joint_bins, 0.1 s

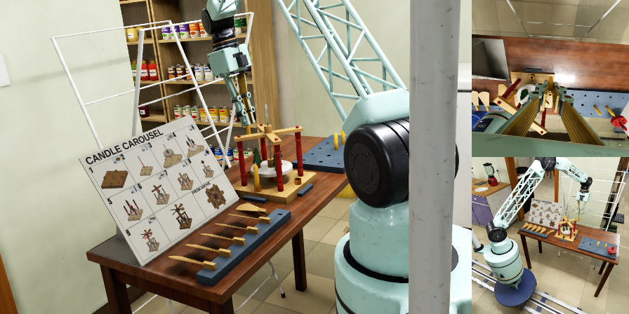R joints 49 42 80 -8 69 -28, 550 -652 200, -21 5 -98, -30 -95 1, 12. Torso joints 25. Base. Camera -14 801 579, 37 -87 -31, -93 -36 -11

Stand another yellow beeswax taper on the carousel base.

124 125 137 127 122 129 0 128 128 128 128
